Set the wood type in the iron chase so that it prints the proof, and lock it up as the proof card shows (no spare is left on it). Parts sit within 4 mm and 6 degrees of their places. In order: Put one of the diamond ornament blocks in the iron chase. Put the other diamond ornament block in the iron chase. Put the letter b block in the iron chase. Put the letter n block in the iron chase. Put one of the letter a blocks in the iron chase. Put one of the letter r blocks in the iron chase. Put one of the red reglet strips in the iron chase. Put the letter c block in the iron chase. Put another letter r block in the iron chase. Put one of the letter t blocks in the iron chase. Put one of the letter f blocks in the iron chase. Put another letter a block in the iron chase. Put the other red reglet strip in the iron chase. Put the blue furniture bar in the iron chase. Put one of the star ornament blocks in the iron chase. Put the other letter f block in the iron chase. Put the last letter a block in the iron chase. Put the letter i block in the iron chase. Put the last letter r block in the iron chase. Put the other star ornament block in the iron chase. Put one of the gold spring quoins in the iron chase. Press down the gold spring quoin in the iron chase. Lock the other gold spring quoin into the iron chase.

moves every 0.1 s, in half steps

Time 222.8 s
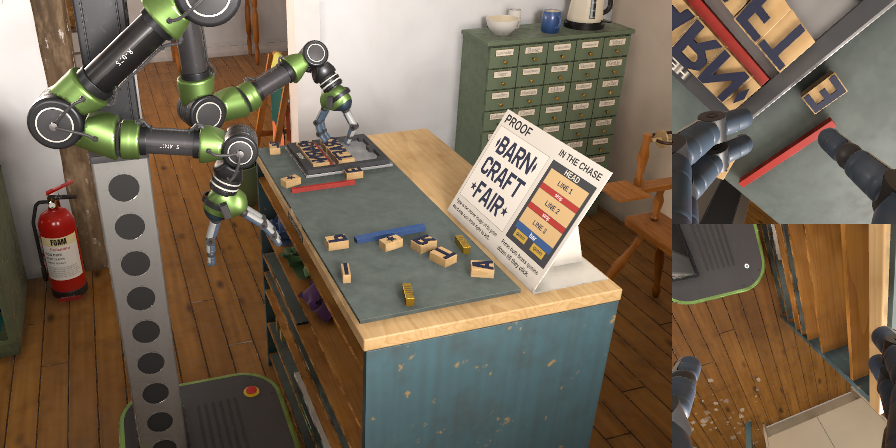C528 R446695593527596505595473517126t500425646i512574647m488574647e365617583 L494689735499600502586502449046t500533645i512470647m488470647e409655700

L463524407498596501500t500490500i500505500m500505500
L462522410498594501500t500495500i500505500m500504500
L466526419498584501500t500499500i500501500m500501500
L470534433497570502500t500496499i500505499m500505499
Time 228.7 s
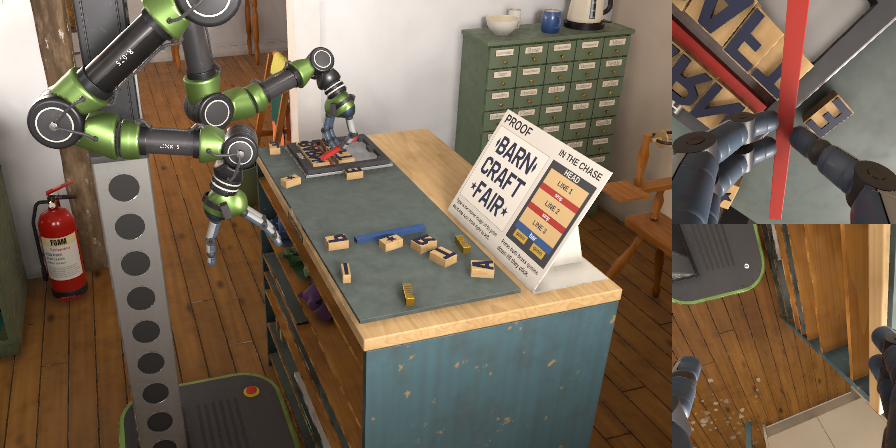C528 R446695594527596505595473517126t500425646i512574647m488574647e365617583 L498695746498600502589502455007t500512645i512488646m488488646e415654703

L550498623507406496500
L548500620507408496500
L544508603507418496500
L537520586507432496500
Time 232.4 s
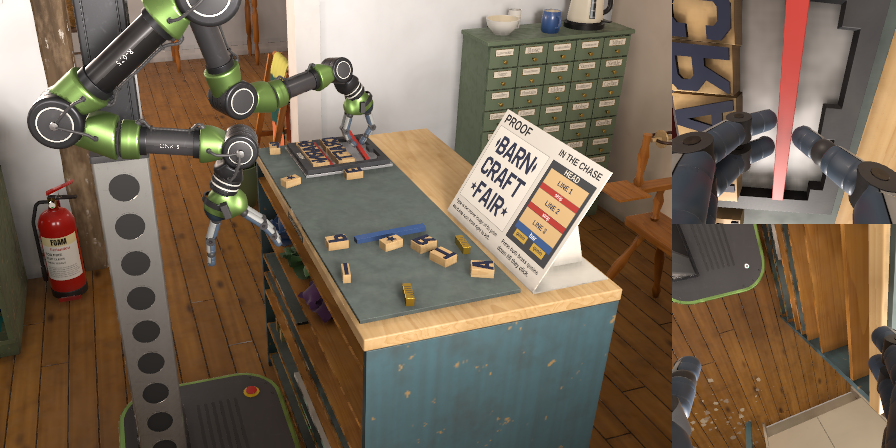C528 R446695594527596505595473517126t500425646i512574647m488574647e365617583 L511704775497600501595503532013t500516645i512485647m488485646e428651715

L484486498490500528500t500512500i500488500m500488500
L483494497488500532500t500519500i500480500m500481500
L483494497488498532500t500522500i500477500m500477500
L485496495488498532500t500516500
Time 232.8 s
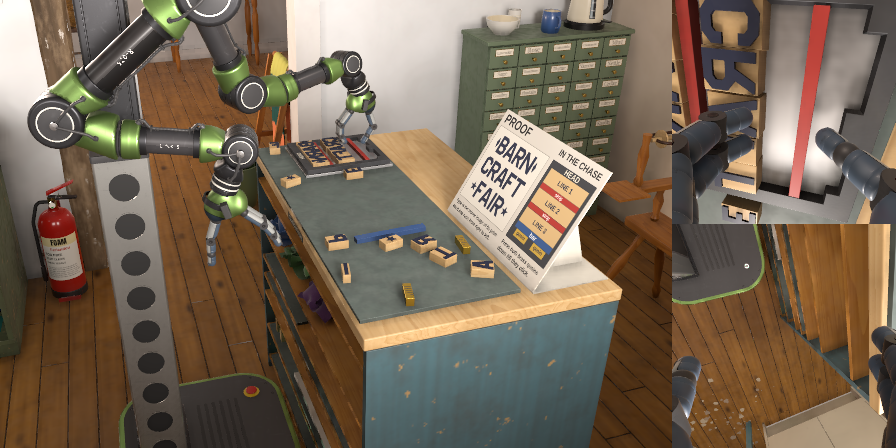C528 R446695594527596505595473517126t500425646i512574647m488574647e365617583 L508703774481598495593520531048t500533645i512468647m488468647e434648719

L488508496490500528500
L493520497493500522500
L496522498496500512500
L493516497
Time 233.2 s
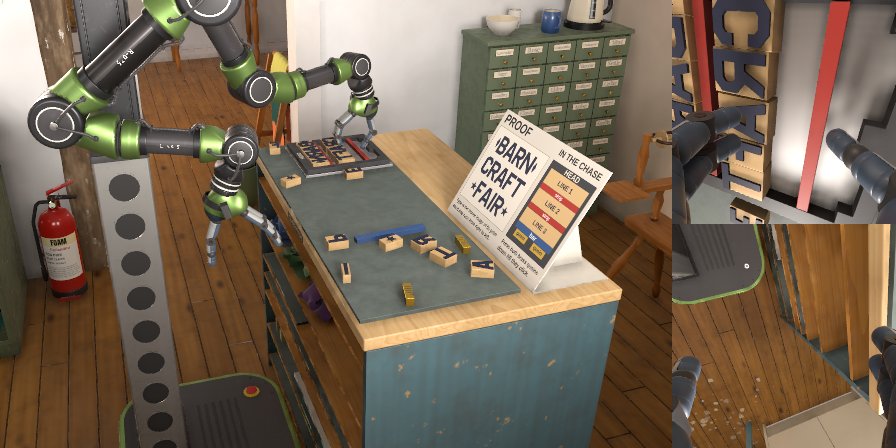C528 R447695594527596505595473517126t500425646i512574647m488574647e365617583 L506706774467594490589534530065t500542645i512459647m488459646e439645722

L484508494
L475504490
L466500489500500500500
L462498486
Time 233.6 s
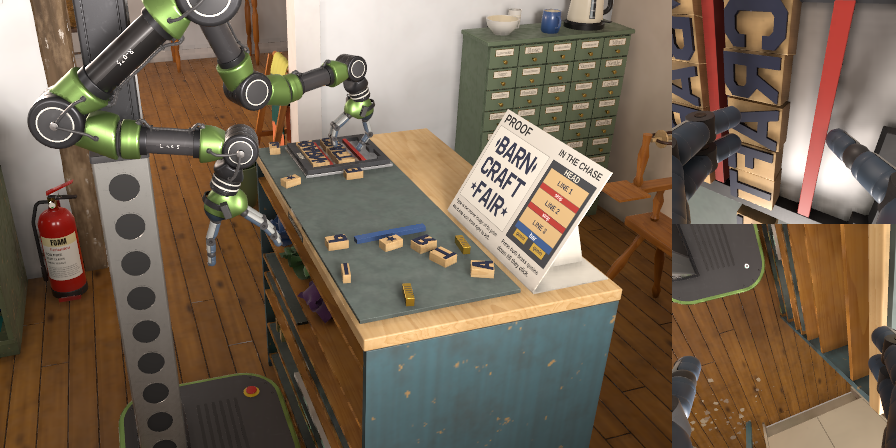C528 R446695594527596505595473517126t500425646i512574647m488574647e365617583 L502707773467594490589534530066t500542645i512459647m488459646e437647721

L460500486
L461500485
L462502486
L462500486
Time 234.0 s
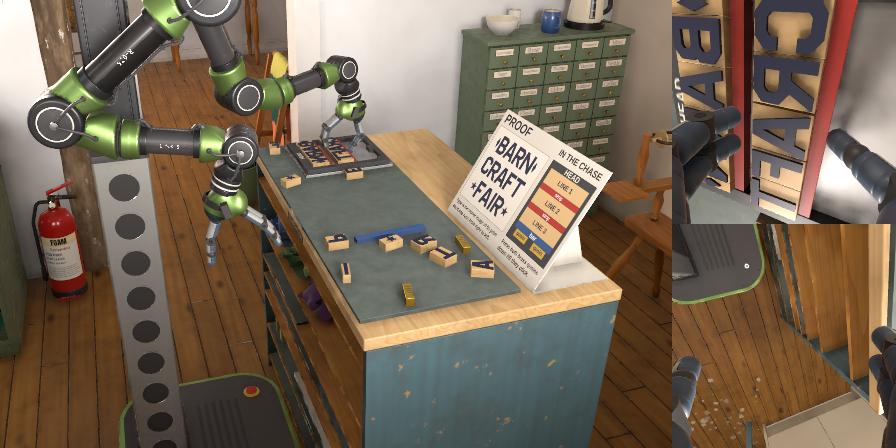C528 R446695594527596505595473517126t500425646i512574647m488574647e365617583 L496707771467594490589534530066t500542645i512459647m488459646e431649717

L470500491
L480500492
hold
hold
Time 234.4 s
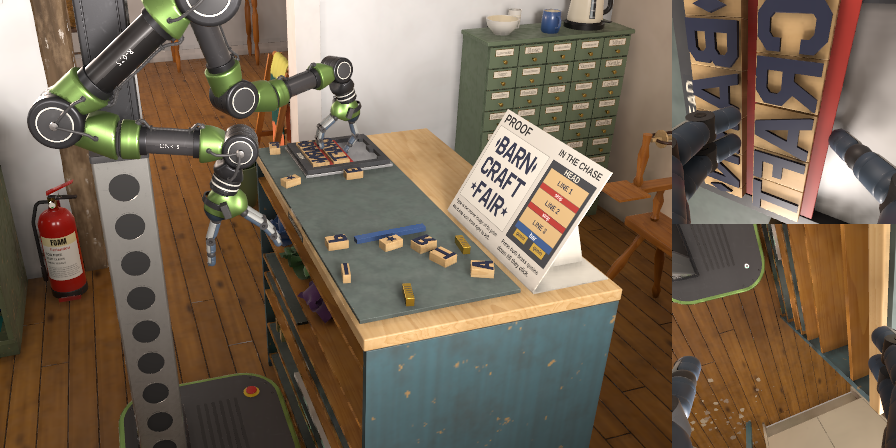C528 R446695594527596505595473517126t500425646i512574647m488574647e365617583 L493707770467594490589534530067t500544645i512459647m488459646e428650715

L496500498
hold
Lt500498501
Lt500497501
L503500501
L509500503t500496500
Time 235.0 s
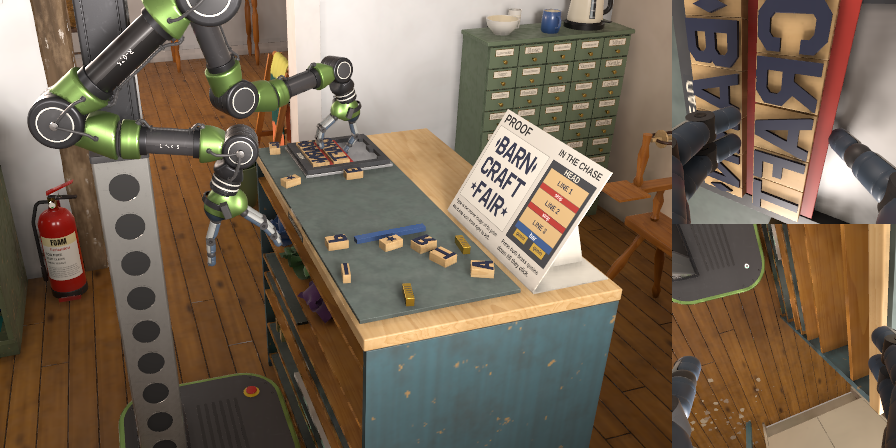C528 R446695594527596505595473517126t500425646i512574647m488574647e365617583 L493707770467594490589534530067t500543646i512459647m488459646e428650715

L515496505
L514488503
L510472501t500500499
L503456498t500501500
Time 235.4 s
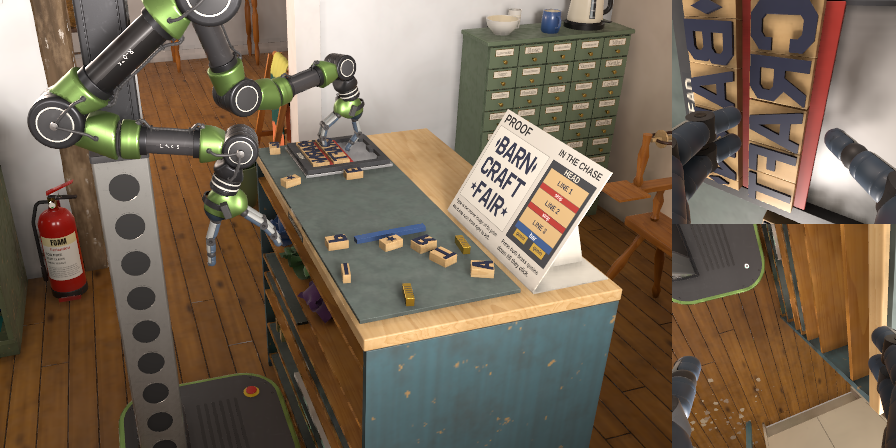C528 R446695594527596505595473517126t500425646i512574647m488574647e365617583 L495704770467594489589534530064t500541645i512459647m488459646e430650717

L502448492500502500500
L503452483499506498500t500501500
L509460466498512497500
L515468442494520494500
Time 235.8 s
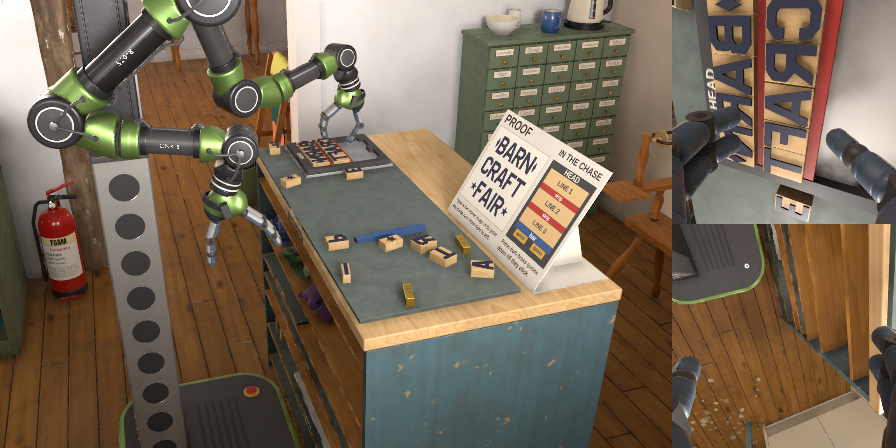C528 R446695594527596505595473517126t500425646i512574647m488574647e365617583 L496697767468594490591533526065t500542645i512459647m488459646e430650716

L524470413492530491500
L531472384490540488500
L537478363490546485500
L539488355489550483500
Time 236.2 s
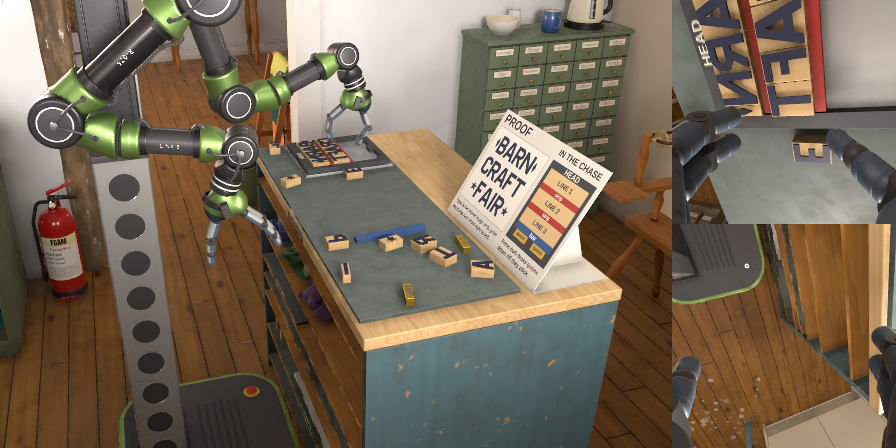C528 R446695594527596505595473517126t500425646i512574647m488574647e365617583 L502693747473596493596527503066t500542645i512459647m488459646e427652710

L538496350489552483500
L541500351489552483500
L541500348490552485500
L540498347490552485500
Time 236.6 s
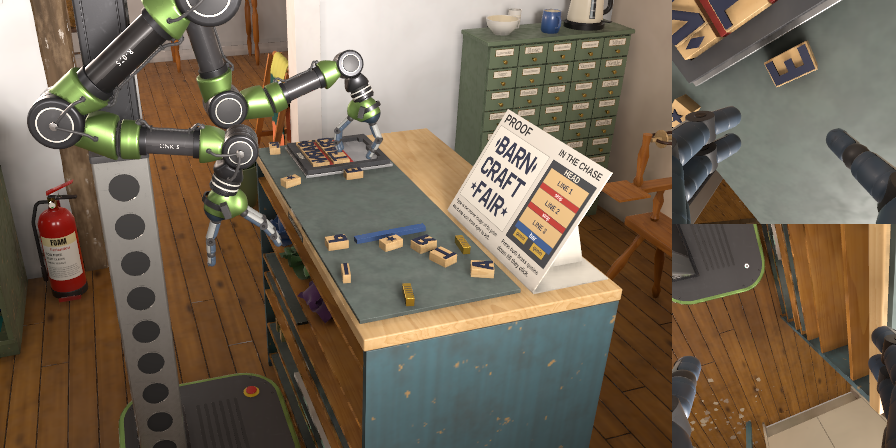C528 R446695593527596505595473517126t500425646i512574647m488574647e365617583 L509692722480598495594518472066t500542645i512459647m488459646e424653704

L539498345491552487500
L539498345493554486500
L540498347493554486500
L541500348495554484500
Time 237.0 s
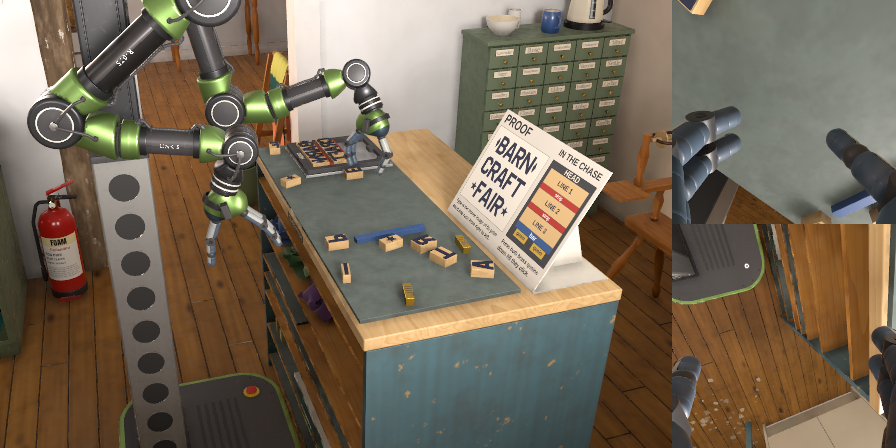C528 R446695593527596505595473517126t500425646i512574647m488574647e365617583 L516692696486599497581510443066t500542645i512459647m488459646e425653700

L543500350496552486500
L541502348496554486500
L543504347497554488500
L541510348498554487500
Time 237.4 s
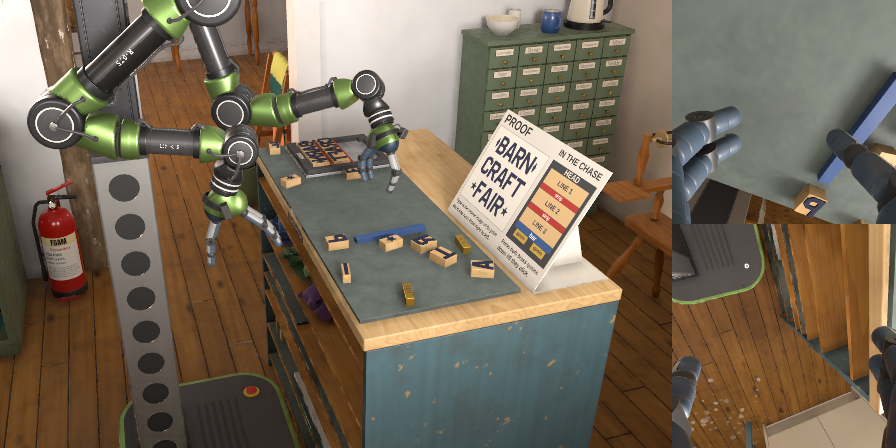C528 R446695593527596505595473517126t500425646i512574647m488574647e365617583 L523693671493600500560504420066t500542645i512459647m488459646e431651696

L539518359500550488500
L532524378500544488500
L522530406499534491500
L513532436498522494500
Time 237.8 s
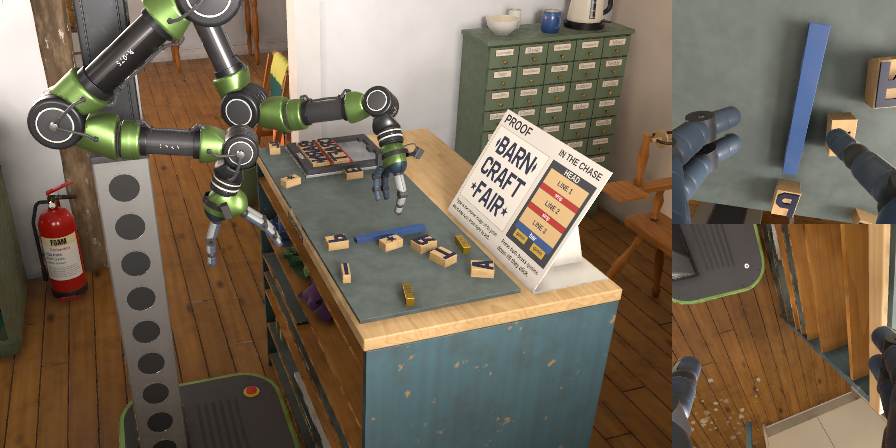C528 R447696593527596505595473517126t500425646i512574647m488574647e365617583 L529697651498600501539502408066t500542645i512459647m488459646e439649690

L507526464499514496500
L503514483
L501506494499502498500
hold
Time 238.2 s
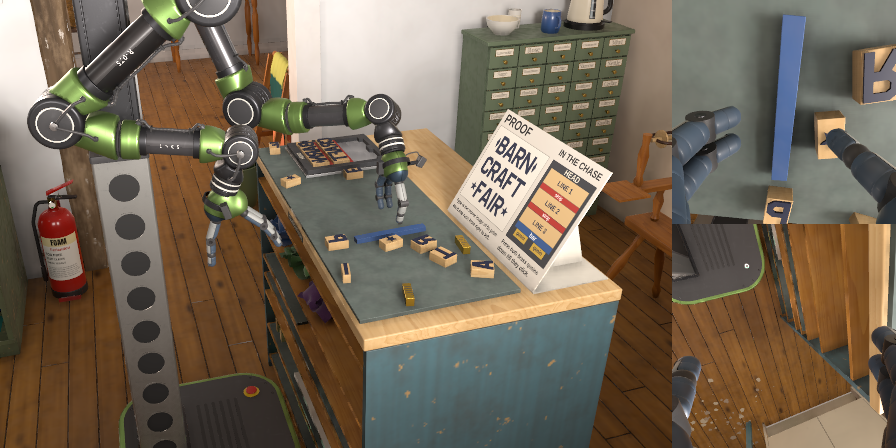C528 R446696593527596505595473517126t500425646i512574647m488574647e365617583 L529700647500600501535501406066t500542645i512459647m488459646e441648688

hold
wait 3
L498498504
hold
hold
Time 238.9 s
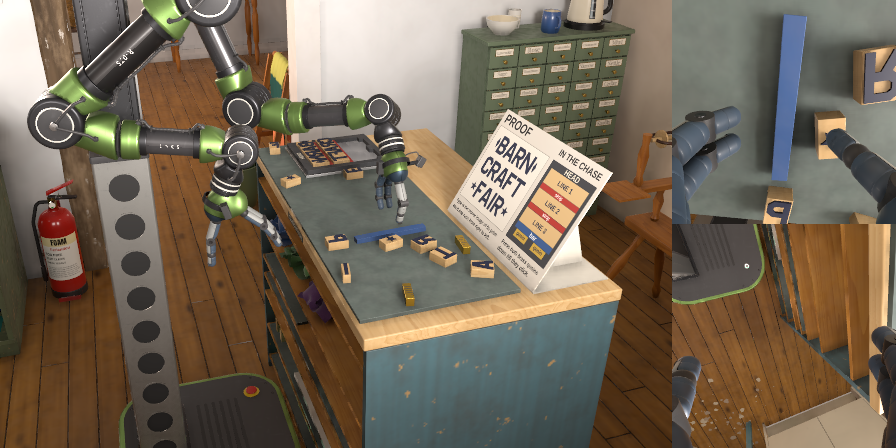C528 R447696593527596505595473517126t500425646i512574647m488574647e365617583 L529700648500600501535501406066t500542645i512459647m488459646e441648688

L498498501
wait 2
L511506502t500492500i500508500m500508500
L520514506500498500500t500488500i500512500m500512500
L520526506t500488500i500512500m500512500
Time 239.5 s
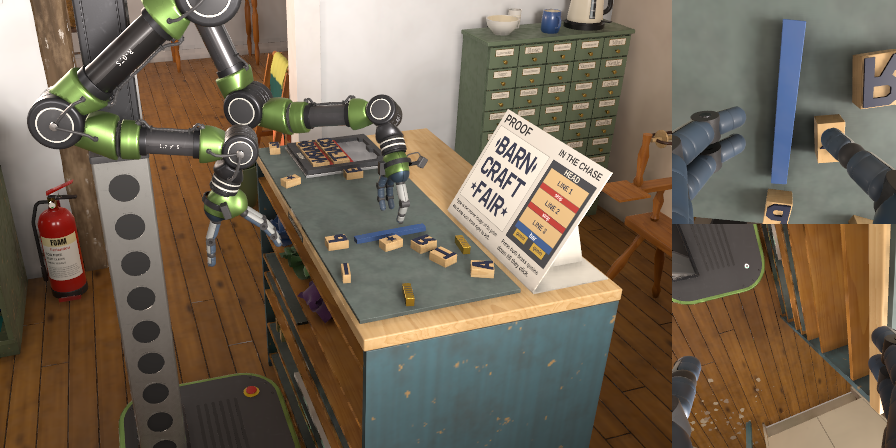C528 R446696593527596505595473517126t500425646i512574647m488574647e365617583 L531701648500600501535501406053t500535646i512465647m488465647e442647688

L511536502t500488500i500512500m500512500
L503544501t500497499i500503499m500502499
L498546501t500493498i500506499m500505499
L497542502t500499500i500501500m500501500
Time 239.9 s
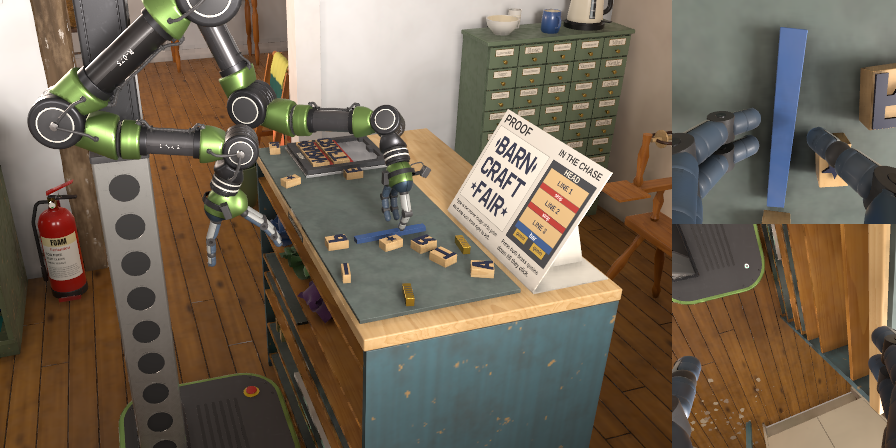C528 R447696593527596505595473517126t500425646i512574647m488574647e365617583 L532708648499600501536501407035t500526645i512474646m488474646e443647688

L498532501t500495499i500505499m500504499
L498522501t500500501i500502500m500502501
L500512500t500498500i500502500m500502500
Lt500494498i500505499m500505499
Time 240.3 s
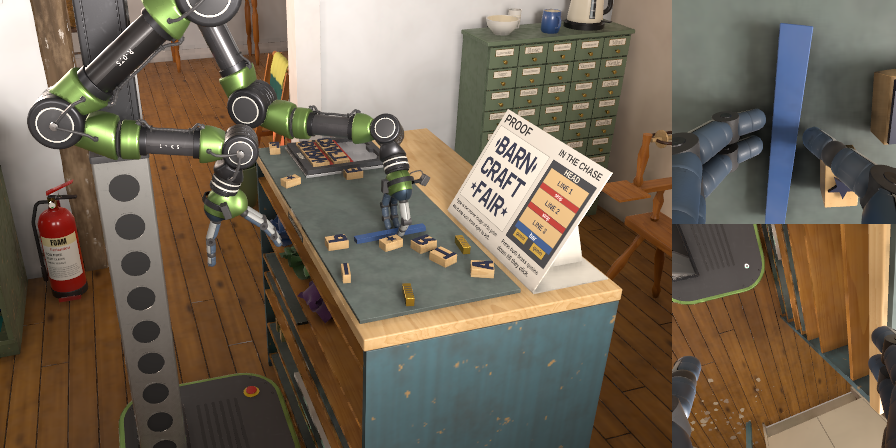C528 R447696593527596505595473517126t500425646i512574647m488574647e365617583 L532712648500600501536501407029t500523645i512478646m488477646e444646688

Lt500499500i500501500m500501500
Lt500502501i500499501
hold
hold
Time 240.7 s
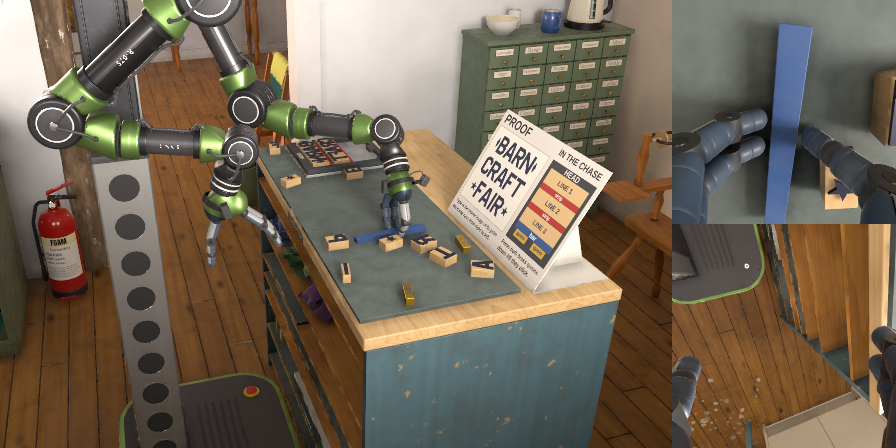C528 R447696593527596505595473517126t500425646i512574647m488574647e365617583 L532713648500600501536501407028t500523645i512478647m488478646e444646688

L498500501t500496500i500505500m500504500
hold
Li500505500
Lt500496501i500505500m500504501
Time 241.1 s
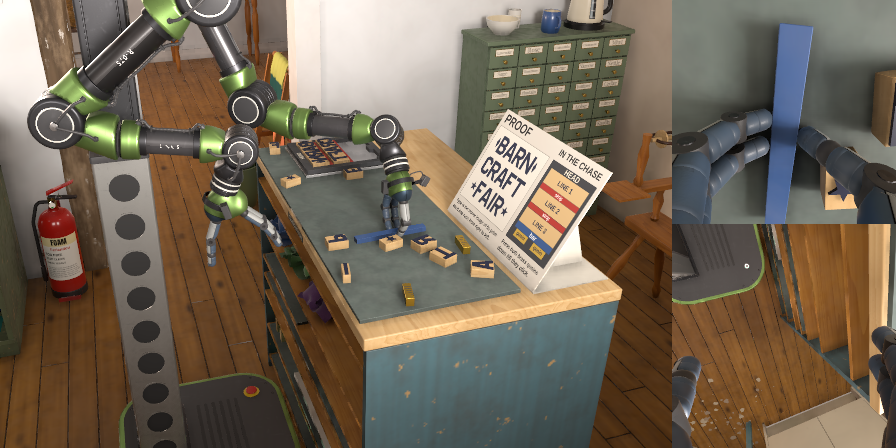C528 R447696593527596505595473517126t500425646i512574647m488574647e365617583 L532713648500600501536501407020t500519645i512483647m488482646e444646688

Lt500496501i500505500m500504501
Lt500501500i500501500m500505500
L498494501t500498499i500502499m500502499
L498486501t500492497i500506498m500504498
